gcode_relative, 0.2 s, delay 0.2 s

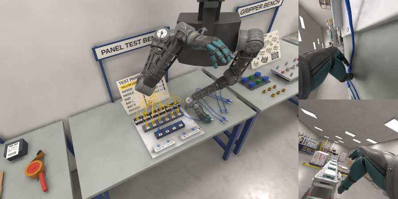R 439 58 738, 47 60 -65, 63 28 72, 96, tips 15 -12 123, 21 106 124, 4 106 125, -13 107 122. L 89 109 11, -19 79 -59, -97 -24 0, 15, tips 15 -26 124, 15 -68 125, 6 -44 74, -10 -40 66. Base. Camera 1067 -33 1109, -70 -24 -68, -25 97 -9

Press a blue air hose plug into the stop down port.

T2 G91 G1 X0.0 Y0.0 Z0.0 A0.0 B0.0 C0.0 S4.2
T2 M100 (index) -0.4 1.3 -0.5
T2 M100 (middle) 0.1 0.0 -1.3
T2 M100 (ring) 0.0 0.0 -1.2
